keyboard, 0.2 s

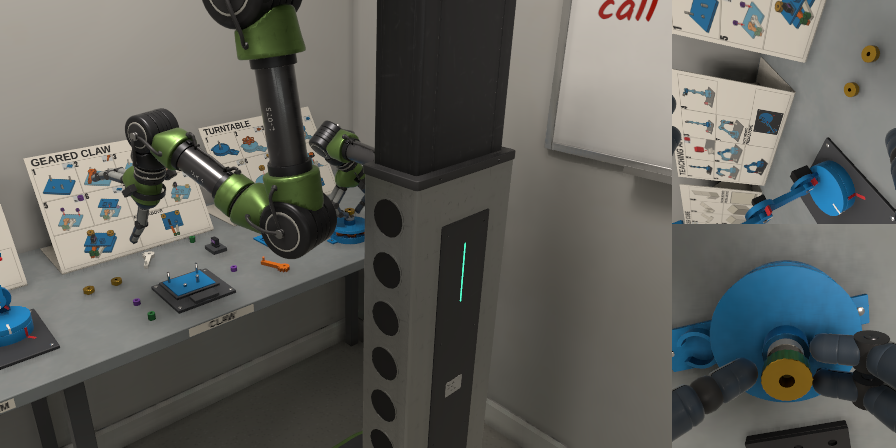R 35 627 1526, 0 100 1, -85 0 -52, 30, tips 0 -24 129, 12 23 131, -12 23 131. L -464 460 1177, -68 56 47, 46 83 -32, 126, tips 0 75 145, 12 -74 147, -12 -74 147. Base. Camera 692, 0 39 92, 100 1 0

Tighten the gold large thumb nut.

R> a1 w1 q6
